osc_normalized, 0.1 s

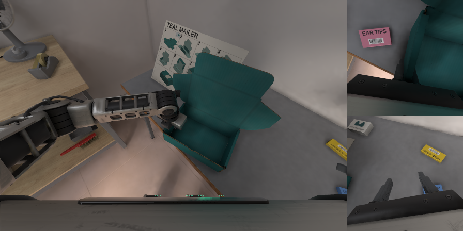R 179 -527 130, 63 -14 -77, -20 -98 1, 69. L 392 -2 23, 19 -11 -98, -53 -85 0, 9. Base. Head 0 56. Camera 111 0 517, 56 0 -83, 0 -100 0

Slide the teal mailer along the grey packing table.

[-0.019, -0.005, 0.000, 0.001, -0.001, -0.006, -0.26, -0.002, -0.013, 0.000, 0.001, -0.001, -0.007, 0.87, 0.004, 0.000, 0.007, 0.000, 0.000]
